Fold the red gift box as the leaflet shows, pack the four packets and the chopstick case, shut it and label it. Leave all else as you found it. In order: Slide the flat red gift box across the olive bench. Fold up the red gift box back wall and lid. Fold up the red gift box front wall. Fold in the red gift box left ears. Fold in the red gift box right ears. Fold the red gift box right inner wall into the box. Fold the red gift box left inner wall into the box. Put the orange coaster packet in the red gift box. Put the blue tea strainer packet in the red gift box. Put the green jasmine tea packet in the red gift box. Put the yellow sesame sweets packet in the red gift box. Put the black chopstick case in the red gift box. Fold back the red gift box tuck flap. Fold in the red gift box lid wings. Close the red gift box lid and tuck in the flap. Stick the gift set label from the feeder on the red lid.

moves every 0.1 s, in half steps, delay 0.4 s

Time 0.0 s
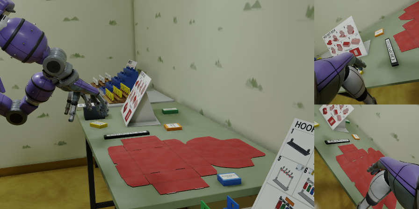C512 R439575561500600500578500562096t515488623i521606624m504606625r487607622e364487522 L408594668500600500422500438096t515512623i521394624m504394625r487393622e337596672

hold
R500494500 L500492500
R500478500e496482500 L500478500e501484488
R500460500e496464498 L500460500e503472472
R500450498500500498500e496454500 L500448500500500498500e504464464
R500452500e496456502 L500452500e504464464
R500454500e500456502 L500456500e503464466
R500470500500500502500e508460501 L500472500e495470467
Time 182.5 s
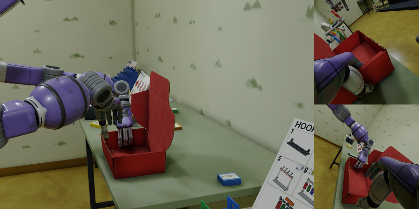C512 R462578528507593535518464592061t515509624i521585625m504585625r487586621e405550436 L461613609500600501481499598011t517468624i523442625m505442622r488444621e388548635

R510510488525530499500 L470454524482478490500m499489500r500490500
R510510488525530499500 L475478526480474490500t500505500i499495500m500496500
R510510488523530499500 L482486524478470489500
R512510489521532500500 L485494521478470489500
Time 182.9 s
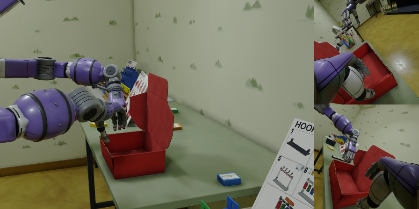C512 R465579525517586549536449578062t515508624i521585625m504585625r487586621e397549430 L456593610503600493470507595048t515485624i522421625m504422625r488421621e377541647

R511510491521532500500 L488496519479470487500
R510506495518534501500 L488498517481472488500
R510508495515534505500 L490498518479472487500
R509508499503534509500 L490498518479472487500
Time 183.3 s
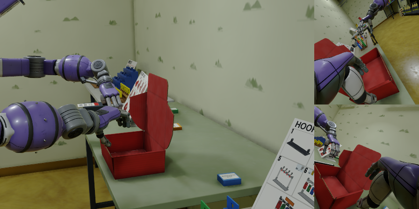C512 R467581523530576558551436557062t515508624i521585625m504585625r487586621e393548427 L451588614513597481453523585062t515492624i521414625m504415625r488414621e362543656

R506510506493530515500 L490498518481472488500
R500508513482520519500 L490498518480470490500
R497506518472512523500 L488498517479470487500
R492502519468504524500 L488498517479472487500
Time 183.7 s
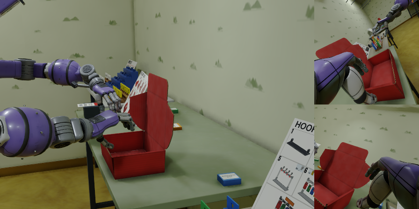C512 R470582522543570558565432534062t515508624i521585625m504585625r487586621e394546427 L450587618528591470439540569062t515492624i521414625m504415625r488414621e350546661

R488502519468498522500 L488498517480472490500
R490502520468498522500 L490496514480470490500
R492502519468498524500 L488496511482468490500
R495500517468498524500 L488498511482468490500
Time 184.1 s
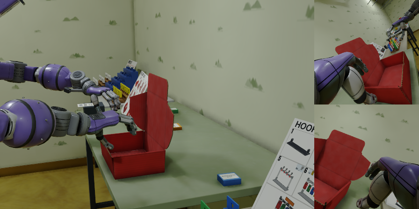C512 R470584524539583541578447533062t515508624i521585625m504585625r487586621e400543431 L448586622543583465431555547062t515492624i521414625m504415625r488414621e339549663

R495502517469498520500 L488498511483468493500
R495502511479498513500 L488500511484468497500
L491496508487466500500
L494496500493468508500
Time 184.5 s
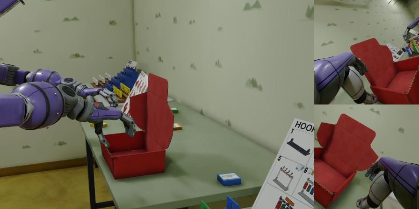C512 R468585527523595520585470544062t515508624i521585625m504585625r487586621e409540438 L446585625556575465427565522062t515492624i521414625m504415625r488414621e330553663

L495496494499472516500
L499496491507480525500
L500500485512490531500
L500502479515496534500
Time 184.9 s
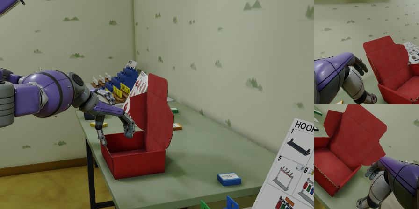C512 R466585529515598508586482548062t515508624i521585625m504585625r487586621e413538441 L444585627565571473426567497062t515492624i521414625m504415625r488414621e326553662

L501504477516500536500
L503502478516502536500
L502500480516504536500
L502500480516502536500
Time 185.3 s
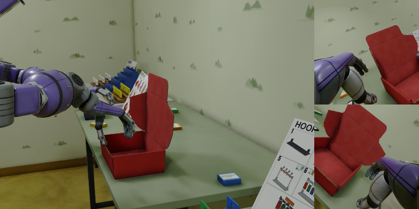C512 R467585529516598508586482548062t515508624i521585625m504585625r487586621e413538441 L443585625553583484415552490062t515492624i521414625m504415625r488414621e332546664

L503502482515502532500
L503502489509502519500
L501500496502500507500
hold
